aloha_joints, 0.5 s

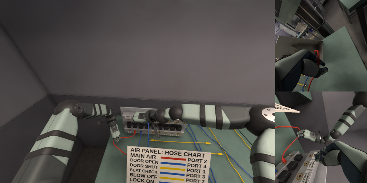R joints 117 25 59 110 15 4 -100, 503 49 1118, 46 15 -88, -1 99 16, 0, tips 12 37 104, 20 42 105, 6 43 105, -8 36 47. L joints 106 17 19 74 11 -66 -157, 463 203 939, -1 0 -100, 81 59 0, 0, tips 12 -31 104, 13 -49 106, 5 -37 63, -8 -34 56. Torso joints 847. Base. Camera 144 9 1598, 81 9 -58, 11 -99 0
[1.858, 0.302, 0.336, 1.298, 0.196, -1.143, -2.735, 0.00, 0.012, -0.031, 0.104, 0.013, -0.049, 0.106, 0.005, -0.037, 0.063, -0.008, -0.034, 0.056, 2.049, 0.435, 1.022, 1.914, 0.254, 0.069, -1.752, 0.00, 0.012, 0.037, 0.104, 0.020, 0.042, 0.105, 0.006, 0.043, 0.105, -0.008, 0.036, 0.047, 0.847, 0.000, 0.000, 0.000]

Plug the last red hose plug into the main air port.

[1.876, 0.314, 0.327, 1.324, 0.195, -1.137, -2.741, 0.00, 0.012, -0.031, 0.104, 0.013, -0.046, 0.105, 0.005, -0.037, 0.063, -0.008, -0.034, 0.055, 2.050, 0.434, 1.023, 1.915, 0.255, 0.070, -1.750, 0.00, 0.013, 0.046, 0.101, 0.019, 0.037, 0.103, 0.005, 0.039, 0.103, -0.008, 0.036, 0.047, 0.848, 0.000, 0.000, 0.000]
